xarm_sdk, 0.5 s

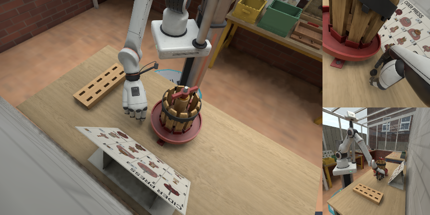R 336 496 27, 0 -1 -100, 0 100 -1, 25, tips 21 34 176, 21 98 178, 9 62 106, -14 57 93, -30 55 84. Base. Camera 383 941 783, -18 -51 -84, -98 20 8
arm.set_servo_cartesian([335.9, 495.8, 26.6, -179.7, -0.1, 179.8])
arm.set_gripper_position(153)
arm.move_thumb(21.2, 34.2, 176.3)
arm.move_index(21.2, 98.3, 178.3)
arm.move_middle(9.0, 61.6, 105.5)
arm.move_ring(-13.9, 57.1, 93.4)
arm.move_little(-30.0, 55.1, 84.3)
base.move(0.0, 0.0, 0.0)

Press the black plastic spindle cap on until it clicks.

arm.set_servo_cartesian([335.6, 495.6, 24.2, -179.8, -0.1, 179.8])
arm.set_gripper_position(66)
arm.move_thumb(21.3, 43.1, 177.1)
arm.move_index(21.6, 86.4, 178.5)
arm.move_middle(8.1, 61.9, 105.3)
arm.move_ring(-13.9, 57.1, 93.1)
arm.move_little(-30.4, 55.0, 84.3)
base.move(-0.1, 0.0, 0.0)
